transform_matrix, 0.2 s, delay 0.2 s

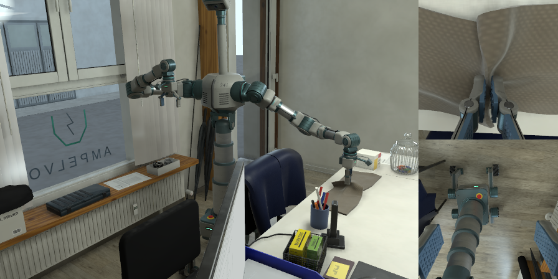R 361 -130 1174, 0 0 -100, 0 -100 0, 96. L 104 768 796, -1 0 -100, 99 -14 -1, 4. Base. Camera 1949 1033 1539, -83 -48 -27, -49 87 -4
right matrix: 1.000 0.000 0.000 0.361 0.000 -1.000 -0.001 -0.130 0.000 0.001 -1.000 1.174; gripper: 0.096
left matrix: 0.139 0.990 -0.008 0.104 0.990 -0.139 -0.001 0.768 -0.002 -0.007 -1.000 0.796; gripper: 0.004
base: 0.000 0.000 0.000

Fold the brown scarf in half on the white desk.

right matrix: 1.000 0.001 0.000 0.361 0.001 -1.000 -0.001 -0.130 0.000 0.001 -1.000 1.174
left matrix: 0.138 0.990 -0.007 0.109 0.990 -0.138 -0.005 0.767 -0.006 -0.006 -1.000 0.817; gripper: 0.000
